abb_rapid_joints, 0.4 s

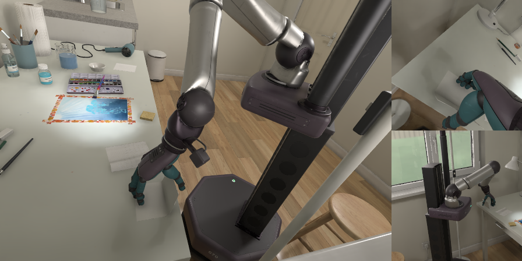R joints -41 68 50 97 85 -45 -86, 185 500 28, -22 -17 -96, 65 71 -27, 87, tips 15 -5 124, 21 99 125, 4 97 125, -12 97 122, -28 99 105. Torso joints 674. Camera 22 784 457, 30 -77 -57, -86 -48 19
MoveAbsJ [-40.7,67.9,49.8,96.9,84.8,-45.4,-85.7], vmax, fine, tool0;
g_MoveTo 87.5;
Set_thumb [14.9,-4.6,124.3];
Set_index [20.9,99.0,125.2];
Set_middle [4.2,96.8,124.6];
Set_ring [-12.4,97.2,121.8];
Set_little [-27.6,98.5,105.3];
Set_torso [674.2];

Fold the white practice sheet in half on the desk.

MoveAbsJ [-39.2,71.2,52.9,90.3,96.4,-48.8,-99.6], vmax, fine, tool0;
g_MoveTo 79.6;
Set_thumb [14.8,0.0,125.2];
Set_index [20.9,95.5,126.4];
Set_middle [4.2,94.2,125.3];
Set_ring [-12.4,91.1,121.7];
Set_little [-27.7,92.3,107.9];
